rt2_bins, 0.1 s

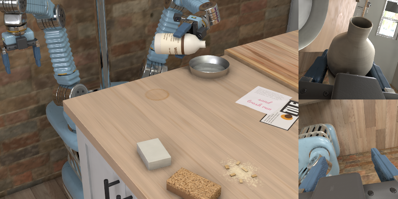R 247 -420 959, 0 0 -100, 0 -100 0, 94. L 482 62 1008, 42 -88 -21, 12 -18 98, 74. Camera 1683 -749 1613, -76 43 -49, 51 86 -2

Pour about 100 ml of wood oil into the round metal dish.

0 128 128 128 128 128 128 0 128 128 129 126 131 127 79
